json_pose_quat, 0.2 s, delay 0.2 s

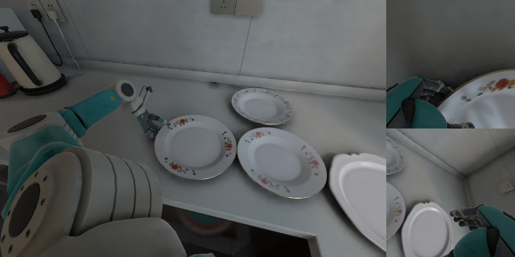R 395 46 290, 0 0 -100, 100 0 0, 63, tips 10 -8 81, 14 69 82, 3 70 83, -8 70 80, -19 69 68. L 206 424 35, 67 -64 -37, 22 -31 93, 29, tips 10 -8 83, 13 -47 83, 3 -46 84, -8 -47 80, -18 -48 72. Head 58 45. Camera 91 72 395, 37 60 -71, 85 -53 0
{"right": {"position": [0.395, 0.046, 0.290], "rotation": [0.000, -0.707, -0.708, 0.002], "gripper": 0.063, "thumb": [0.010, -0.008, 0.081], "index": [0.014, 0.069, 0.082], "middle": [0.003, 0.070, 0.083], "ring": [-0.008, 0.070, 0.080], "little": [-0.019, 0.069, 0.068]}, "left": {"position": [0.206, 0.424, 0.035], "rotation": [0.507, 0.772, 0.300, 0.237], "gripper": 0.029, "thumb": [0.010, -0.008, 0.083], "index": [0.013, -0.047, 0.083], "middle": [0.003, -0.046, 0.084], "ring": [-0.008, -0.047, 0.080], "little": [-0.018, -0.048, 0.072]}, "head": [1.011, 0.785]}

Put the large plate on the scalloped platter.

{"right": {"rotation": [0.000, -0.707, -0.708, 0.001]}, "left": {"position": [0.206, 0.425, 0.030], "rotation": [0.480, 0.789, 0.303, 0.234], "gripper": 0.019, "thumb": [0.010, -0.015, 0.083], "index": [0.013, -0.045, 0.083], "middle": [0.003, -0.044, 0.083], "ring": [-0.008, -0.046, 0.080]}}
